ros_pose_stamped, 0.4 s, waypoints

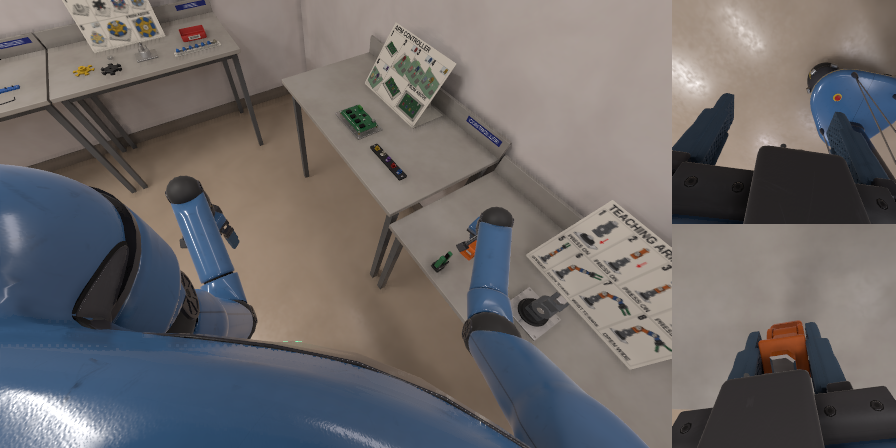R 663 -280 872, 32 -20 -93, -52 -85 0, 42. L 346 489 954, 0 0 -100, 0 -100 0, 94. Base. Camera 95 24 1681, 49 18 -85, 34 -94 0
right_pose: {position: {x: 0.6634, y: -0.2800, z: 0.8724}, orientation: {x: 0.944, y: -0.267, z: 0.185, w: 0.053}}
right_gripper: {position: 0.0417}
left_pose: {position: {x: 0.3455, y: 0.4890, z: 0.9540}, orientation: {x: 1.000, y: 0.000, z: 0.000, w: 0.000}}
left_gripper: {position: 0.0940}
base: {forward: 0.0000, left: 0.0000, turn_left: 0.000}

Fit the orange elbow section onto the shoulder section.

right_pose: {position: {x: 0.6347, y: -0.3365, z: 0.9079}, orientation: {x: 0.879, y: -0.441, z: 0.161, w: 0.083}}
right_gripper: {position: 0.0320}
left_pose: {position: {x: 0.3449, y: 0.4890, z: 0.9543}, orientation: {x: 1.000, y: 0.000, z: 0.000, w: 0.000}}
base: {forward: -0.0001, left: 0.0000, turn_left: -0.001}
